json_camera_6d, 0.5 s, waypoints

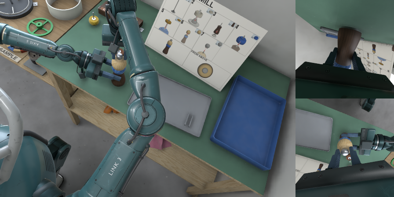R -100 -152 724, -15 44 88, -99 -3 -16, 30. L -114 -103 819, 91 31 27, 16 -87 46, 43. Base. Camera 762, 15 -44 -88
{"right": {"position": [-0.100, -0.152, 0.724], "rotation": [0.043, 0.896, -0.441, -0.987, -0.030, -0.157], "gripper": 0.030}, "left": {"position": [-0.114, -0.103, 0.819], "rotation": [-0.382, 0.377, 0.843, 0.161, -0.872, 0.463], "gripper": 0.043}, "base": [0.000, 0.000, 0.000]}

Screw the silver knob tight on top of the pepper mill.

{"right": {"position": [-0.100, -0.151, 0.724], "rotation": [0.039, 0.896, -0.442, -0.987, -0.033, -0.154], "gripper": 0.012}, "left": {"position": [-0.115, -0.103, 0.819], "rotation": [-0.383, 0.376, 0.844, 0.162, -0.872, 0.462], "gripper": 0.034}, "base": [-0.001, 0.000, 0.000]}
